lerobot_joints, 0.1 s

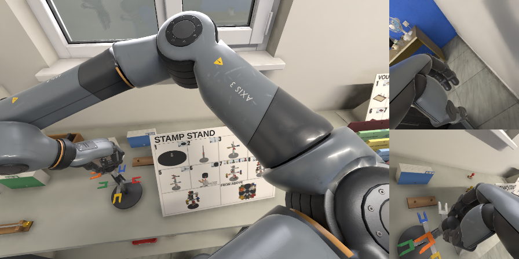R joints 110 20 -97 80 -86 102 -34, 470 54 210, -1 0 -100, 34 -94 0, 19, tips 18 29 123, 25 66 125, 6 63 124, -13 42 57. L joints 109 102 -116 100 -81 114 -14, 379 446 262, 0 0 -100, 91 -42 0, 42, tips 16 -18 123, 26 -76 124, 6 -76 124, -13 -40 67. Torso joints 619. Base. Camera 122 -39 625, 61 -35 -72, -49 -87 0
{"right_j1.pos": 109.6, "right_j2.pos": 19.5, "right_j3.pos": -96.8, "right_j4.pos": 79.5, "right_j5.pos": -85.8, "right_j6.pos": 102.3, "right_j7.pos": -34.0, "right_grip.pos": 20, "right_thumb_x.pos": 17.9, "right_thumb_y.pos": 28.6, "right_thumb_z.pos": 123.3, "right_index_x.pos": 25.2, "right_index_y.pos": 65.8, "right_index_z.pos": 124.6, "right_middle_x.pos": 5.6, "right_middle_y.pos": 62.7, "right_middle_z.pos": 124.5, "right_ring_x.pos": -13.5, "right_ring_y.pos": 42.3, "right_ring_z.pos": 56.8, "left_j1.pos": 108.6, "left_j2.pos": 101.6, "left_j3.pos": -116.0, "left_j4.pos": 99.6, "left_j5.pos": -81.2, "left_j6.pos": 114.3, "left_j7.pos": -13.8, "left_grip.pos": 44, "left_thumb_x.pos": 16.1, "left_thumb_y.pos": -17.7, "left_thumb_z.pos": 123.2, "left_index_x.pos": 26.2, "left_index_y.pos": -75.7, "left_index_z.pos": 124.2, "left_middle_x.pos": 5.6, "left_middle_y.pos": -76.3, "left_middle_z.pos": 124.1, "left_ring_x.pos": -13.1, "left_ring_y.pos": -40.4, "left_ring_z.pos": 66.6, "t1.pos": 618.8, "forward.pos": 0.0, "left.pos": 0.0, "turn_left.pos": 0.0}

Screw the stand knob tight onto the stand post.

{"right_j1.pos": 111.5, "right_j2.pos": 17.4, "right_j3.pos": -100.2, "right_j4.pos": 74.3, "right_j5.pos": -77.7, "right_j6.pos": 103.6, "right_j7.pos": -27.3, "right_grip.pos": 5, "right_thumb_x.pos": 21.4, "right_thumb_y.pos": 59.1, "right_thumb_z.pos": 111.2, "right_index_x.pos": 24.2, "right_index_y.pos": 49.4, "right_index_z.pos": 119.2, "right_middle_x.pos": 5.6, "right_middle_y.pos": 47.4, "right_middle_z.pos": 117.0, "right_ring_x.pos": -13.3, "right_ring_y.pos": 41.5, "right_ring_z.pos": 57.2, "left_j1.pos": 108.6, "left_j2.pos": 101.9, "left_j3.pos": -116.0, "left_j4.pos": 99.9, "left_j5.pos": -81.3, "left_j6.pos": 114.3, "left_j7.pos": -13.8, "left_grip.pos": 43, "left_thumb_x.pos": 16.3, "left_thumb_y.pos": -17.7, "left_thumb_z.pos": 123.2, "left_index_x.pos": 26.2, "left_index_y.pos": -76.6, "left_index_z.pos": 124.2, "left_middle_x.pos": 5.6, "left_middle_y.pos": -76.3, "left_middle_z.pos": 124.1, "left_ring_x.pos": -13.2, "left_ring_y.pos": -40.4, "left_ring_z.pos": 66.7, "t1.pos": 618.5, "forward.pos": 0.0, "left.pos": 0.0, "turn_left.pos": 0.0}
